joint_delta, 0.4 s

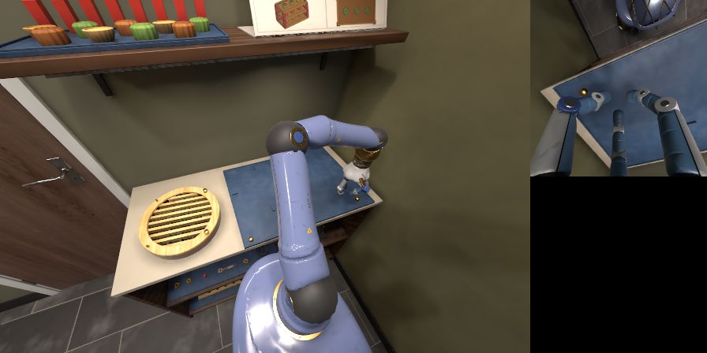R joints -1 47 -77 103 48 72 -128, 336 -347 960, -1 0 -100, 79 61 0, 28, tips 0 -22 147, 19 11 147, -19 11 147. Torso joints 507. Base. Camera 15 124 1532, 65 -23 -73, -33 -94 0

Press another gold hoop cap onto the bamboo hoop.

R675589571353555523529501t500500500i500501500m499500500 B500500500
